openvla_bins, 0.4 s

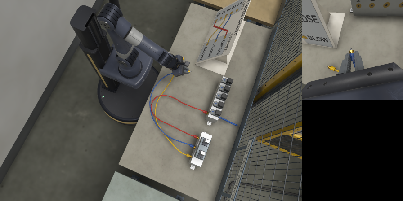R 206 -173 1454, 61 20 77, 2 96 -27, 13. Base. Camera 2292, -3 -28 -96

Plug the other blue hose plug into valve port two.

191 175 116 129 146 192 0 128 128 128
